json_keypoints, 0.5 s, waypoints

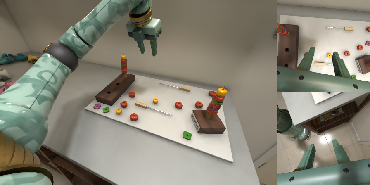R 545 -326 248, -4 43 -90, 100 8 0, 44. L 598 323 251, 43 3 -90, 8 -100 0, 44. Base. Head 38 37. Camera 189 52 405, 63 50 -60, 62 -79 0
{"right": {"points": [549.4, -377.1, 356.4, 513.2, -328.8, 247.9, 576.6, -323.4, 247.9]}, "left": {"points": [546.4, 319.3, 359.4, 600.8, 291.8, 251.2, 595.5, 355.2, 251.1]}, "base": [0.0, 0.0, 0.000], "head": [0.666, 0.639]}

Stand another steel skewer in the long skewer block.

{"right": {"points": [549.0, -375.5, 356.4, 512.8, -327.3, 247.9, 576.2, -321.9, 247.8]}, "left": {"points": [547.3, 321.3, 359.1, 601.7, 293.8, 250.9, 595.7, 357.2, 250.6]}, "base": [-5.1, 67.2, 0.167], "head": [0.665, 0.639]}
